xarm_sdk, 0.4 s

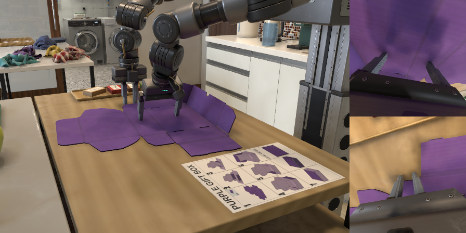R 626 -189 12, 1 -3 -100, -100 -2 -1, 25. L 590 -2 17, -3 -38 -92, 100 -7 0, 105. Base. Camera 938 904 351, -38 -86 -33, -91 40 0
right.set_servo_cartesian([625.6, -189.0, 12.3, -179.5, -1.5, -88.9])
right.set_gripper_position(191)
left.set_servo_cartesian([589.7, -2.0, 17.5, -179.9, 22.4, 86.0])
left.set_gripper_position(809)
base.move(0.0, 0.0, 0.0)

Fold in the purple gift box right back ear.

right.set_servo_cartesian([624.0, -178.6, 11.9, -169.3, -0.1, -92.3])
left.set_servo_cartesian([586.8, 0.3, 4.3, -178.6, 21.9, 86.7])
